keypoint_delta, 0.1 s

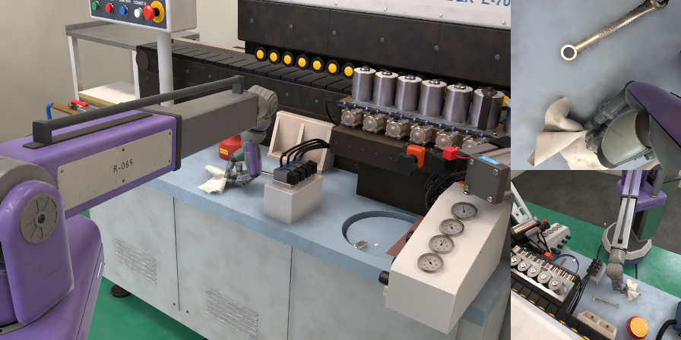R -60 611 1303, -76 64 12, 63 77 -10, 0, tips 16 45 119, 23 57 122, 6 54 121, -8 29 64, -17 31 56. Camera 669, 1 41 91, 100 -2 0

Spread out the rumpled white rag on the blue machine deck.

R497496500t499501499i499497499m500501499r499501505l501500505
